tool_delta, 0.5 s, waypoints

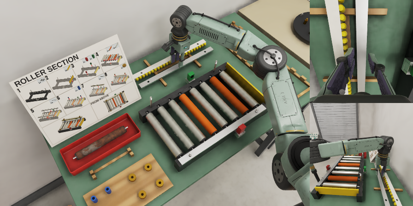R 90 907 822, 0 100 0, 55 0 -83, 32. Base. Camera 1815, -1 84 55, 100 2 0

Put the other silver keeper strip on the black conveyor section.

R499500518 B500500500
